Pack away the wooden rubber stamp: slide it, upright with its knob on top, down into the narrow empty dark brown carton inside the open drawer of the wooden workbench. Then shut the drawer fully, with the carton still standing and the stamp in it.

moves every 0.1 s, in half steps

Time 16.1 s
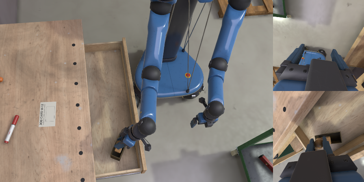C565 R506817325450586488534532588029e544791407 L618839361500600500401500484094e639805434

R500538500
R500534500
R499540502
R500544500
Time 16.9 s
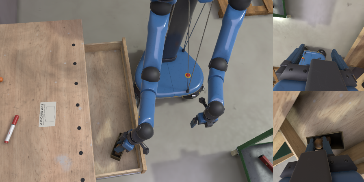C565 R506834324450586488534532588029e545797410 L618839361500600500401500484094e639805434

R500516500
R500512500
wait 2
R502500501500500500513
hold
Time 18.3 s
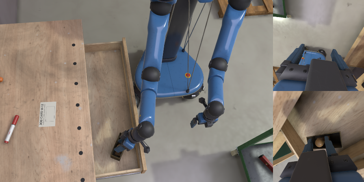C565 R507830326450586487534532588042e545798410 L618839361500600500401500484094e639805434

R516420509500496503472
R532434525505488511500
R545460547509478519500
R552482559509474521500
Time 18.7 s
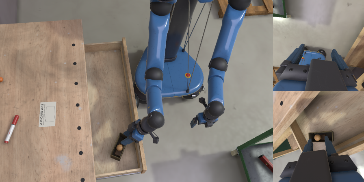C565 R515817333444581483519532593035e550803413 L618839361500600500401500484094e639805434

R551494563509476521500
R550498565511476523500
R550498567513474524500
R554498570513476524500
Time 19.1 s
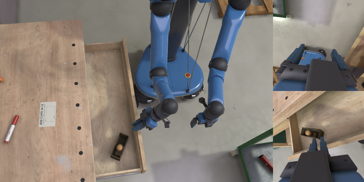C565 R526816348435572477495526596014e558819424 L618839361500600500401500484094e639805434

R558498570513476524500
R560498574513476524500
R562500576513478524500
R560514574513480524500
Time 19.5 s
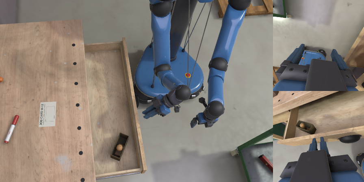C565 R540816364428563470474515595014e566830438 L618839361500600500401500484094e639805434

R553532567513480524500
R536560545512484518500
R520586524508490513500
R509600509506494509500
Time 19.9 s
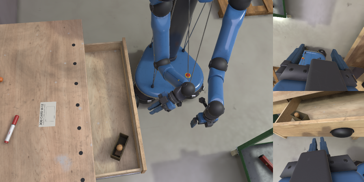C565 R547831373424555467462504593014e568839455 L618839361500600500401500484094e639805434

R500598503504494508500
R488582499504494505500
R481560496502496504500
R478534497
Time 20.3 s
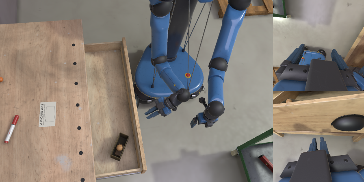C565 R544848372422553465459500591014e564843463 L618839361500600500401500484094e639805434

R478510497
R487500498
hold
R499498502
hold
R497500500
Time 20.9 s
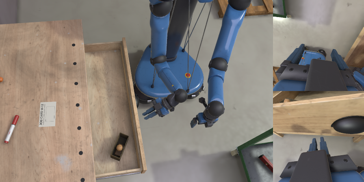C565 R541848372423553465459500591014e563843464 L618839361500600500401500484094e639805434

R484500498
R469498495
R460498494
R454498492
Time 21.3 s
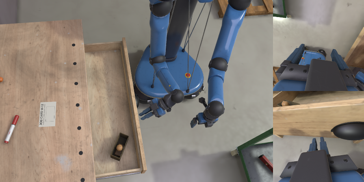C565 R535848371423553465459500591014e561844464 L618839361500600500401500484094e639805434

R445498491
R434498490
R414498486
R406498485 L497500500
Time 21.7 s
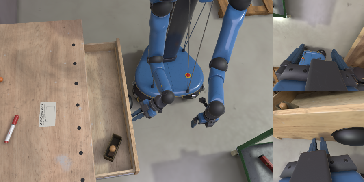C565 R522848368423553465459500591014e558844463 L619839361500600500401500484094e639805434

R403498485
R406498485
R406498485
R406498485 L500500500
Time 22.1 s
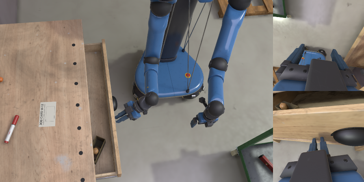C565 R500848365423553465459500591014e552843461 L618839361500600500401500484094e639805434

R406498485
R407500486
R407500486
R410500485
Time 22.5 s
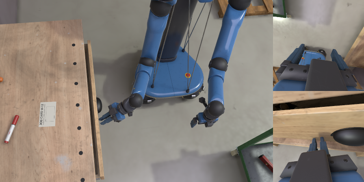C565 R479848362423553465459500591014e545840456 L618839361500600500401500484094e639805434

R423500487
R438500491
R456500493
R466500496
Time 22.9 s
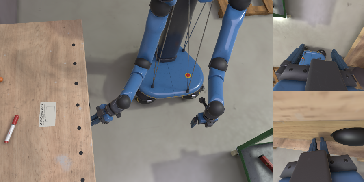C565 R465848359423553465459500591014e539838452 L618839361500600500401500484094e639805434

R473500496
R473500496
R475500497
R482500497
